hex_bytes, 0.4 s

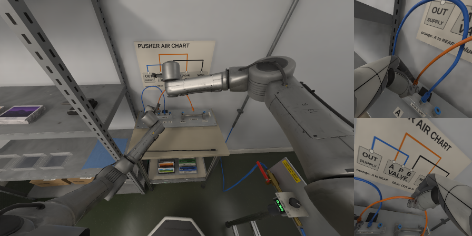R -16 378 658, -3 96 28, 28 -26 93, 0, tips 18 45 135, 19 56 136, 7 48 68, -11 47 60. L -141 576 672, 47 62 63, 80 2 -60, 0, tips 17 -39 134, 17 -63 135, 7 -48 70, -11 -45 61. Base. Head 3 44. Camera 670, 0 70 72, 100 0 0

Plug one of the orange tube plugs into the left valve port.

7FB7EB853800800800FFF8008008008008008008008008008008008007E67FC81F7E28037DFFFF8008008008008008008017F27FD8007F17F5800800800800800
